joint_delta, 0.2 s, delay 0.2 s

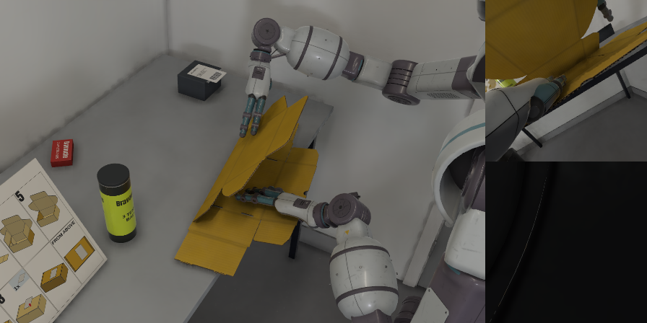R joints 65 38 -30 83 89 -98 -76, 709 -259 883, -1 4 -100, -22 97 4, 119, tips -2 -32 139, 36 178 119, 6 190 126. L joints 24 23 -51 124 -34 -72 60, 513 -6 743, 37 -1 -93, -93 -2 -37, 33, tips 67 -129 92, 38 -176 120, 6 -190 126. Torso joints 471. Base. Camera 172 929 1810, 33 -68 -65, -88 -47 4

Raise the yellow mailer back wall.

R496502502504499503500500t500497498i502499501m500499500 L509494512493556475482485t500500499i500502504m496517516 B500500500
